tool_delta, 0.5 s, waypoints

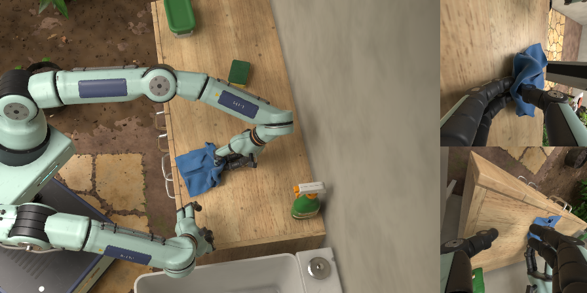R -41 1627 546, 19 78 59, -54 -42 73, 60, tips 0 -42 176, 15 40 178, -15 40 178. L 25 1657 760, -57 82 -9, -81 -58 -13, 0, tips 0 14 176, 15 -6 177, -15 -5 177. Camera 2509, 1 90 44, 100 -1 0

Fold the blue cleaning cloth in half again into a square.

R500500500500500500501t500500500i500500500m500500500 L500502498500500500518t500507501i500484501m500484501
